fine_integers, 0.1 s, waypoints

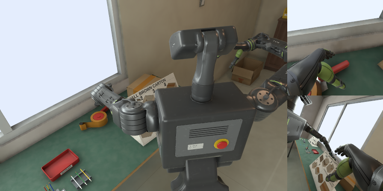R 457 -280 436, -19 64 -75, 10 77 63, 89, tips 15 -5 124, 21 99 126, 4 99 125, -13 99 122, -27 98 106. L 692 419 55, 35 -36 -87, -65 -75 4, 96, tips 15 12 123, 21 -106 124, 3 -106 125, -13 -107 122, -27 -102 104. Base. Camera -484 208 942, 81 -4 -58, -9 -99 -6
45698,-27977,43578,-361,-27486,-10010,8854,1462,-479,12435,2106,9851,12560,390,9899,12546,-1287,9897,12174,-2725,9777,10573,69235,41888,5495,26646,-9772,6883,9600,1502,1220,12297,2086,-10592,12408,347,-10625,12527,-1261,-10662,12154,-2741,-10183,10357,0,0,0

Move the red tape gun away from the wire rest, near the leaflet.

45679,-28036,43527,-401,-27586,-10007,8867,1484,-514,12497,2103,9847,12561,387,9883,12546,-1231,9890,12127,-2723,9794,10599,69085,41893,6458,26579,-9821,6858,9600,1495,1243,12326,2078,-10611,12441,356,-10567,12558,-1255,-10667,12150,-2799,-10426,10186,-5,17,-1
